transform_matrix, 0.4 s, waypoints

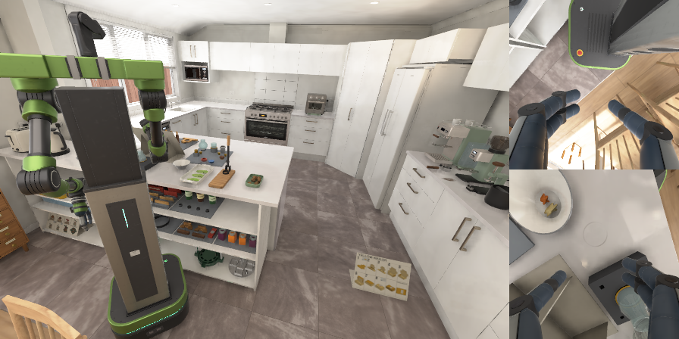R 526 -237 1049, -1 3 -100, -40 92 3, 80, tips 0 -49 145, 12 48 146, -12 47 146. L 37 220 834, 0 0 -100, -100 0 0, 40, tips 0 29 145, 12 -28 146, -12 -28 146. Base. Camera -1209 -162 1675, 79 -43 -44, -45 -89 4
right matrix: -0.916 -0.401 -0.007 0.526 -0.401 0.916 0.029 -0.237 -0.005 0.029 -1.000 1.049; gripper: 0.080; thumb: 0.000 -0.049 0.145; index: 0.012 0.048 0.146; middle: -0.012 0.047 0.146
left matrix: 0.003 -1.000 -0.002 0.037 -1.000 -0.003 0.003 0.220 -0.003 0.002 -1.000 0.834; gripper: 0.040; thumb: 0.000 0.029 0.145; index: 0.012 -0.028 0.146; middle: -0.012 -0.028 0.146
base: 0.000 0.000 0.000

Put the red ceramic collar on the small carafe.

right matrix: -0.933 -0.361 -0.011 0.489 -0.361 0.933 0.010 -0.399 0.007 0.014 -1.000 1.023; middle: -0.012 0.048 0.146
left matrix: 0.003 -1.000 -0.002 0.037 -1.000 -0.003 0.005 0.219 -0.005 0.002 -1.000 0.834; index: 0.012 -0.027 0.147; middle: -0.012 -0.027 0.147
